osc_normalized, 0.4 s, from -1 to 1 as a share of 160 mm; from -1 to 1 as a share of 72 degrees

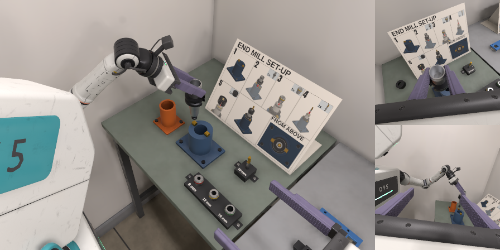R 384 -98 417, -10 99 -7, 100 10 -2, 128. L 585 329 275, 71 -19 -67, -26 -96 0, 39. Camera 169 -229 918, 36 54 -76, 82 -57 -1

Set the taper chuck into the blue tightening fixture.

[0.000, 0.000, 0.000, 0.000, 0.000, 0.000, -1.00, 0.021, -0.169, -0.367, -0.003, -0.001, -0.182, 1.00]
